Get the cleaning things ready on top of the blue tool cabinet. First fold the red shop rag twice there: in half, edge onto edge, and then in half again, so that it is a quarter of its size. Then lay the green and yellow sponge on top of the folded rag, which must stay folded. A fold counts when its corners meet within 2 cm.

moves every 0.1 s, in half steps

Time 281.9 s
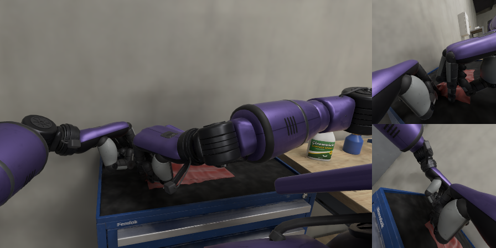C519 R471605415477588541430456556000t537577640i530584718m511576630r482570615l461568605e627540407 L465606433558579517464544418000t537423640i530416718m511424630r482430615l461432605e419568274

R499502498
Li499501500
hold
R502502493
R504502488
R506502481
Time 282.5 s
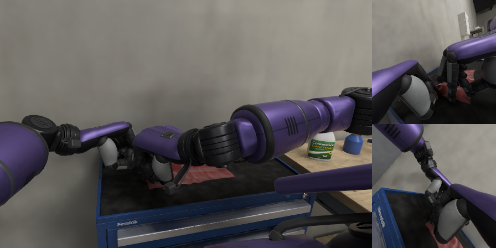C519 R471605414477588540430456556000t537577640i530585718m511576630r482570615l461568605e627540407 L465606433559579517465544417000t537423640i530416718m511424630r482430615l461432605e419568274

R507502478i500499500
R507502478
R507502478
R506502476
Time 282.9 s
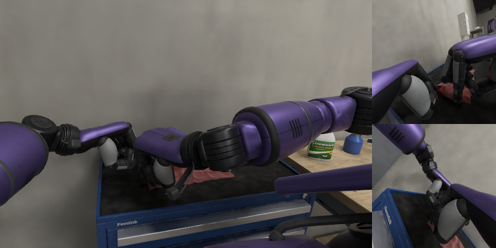C519 R473605410476588541430456556000t537577640i530583718m511576630r482570615l461568605e627540407 L465606433559579517465544417000t537423640i530416718m511424630r482430615l461432605e419568274

R506502476
R505502479
R504502482
R504502482
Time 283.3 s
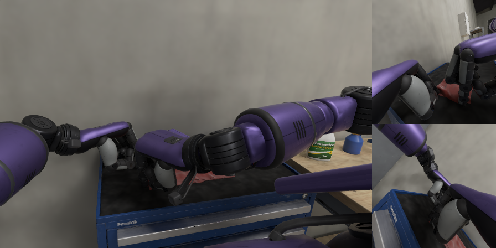C519 R474605406476588541430455556000t537577640i530583718m511576630r482570615l461568605e626540407 L465606433559579517465544417000t537423640i530416718m511424630r482430615l461432605e419568274

R506502481
R505502483
R504502488
hold
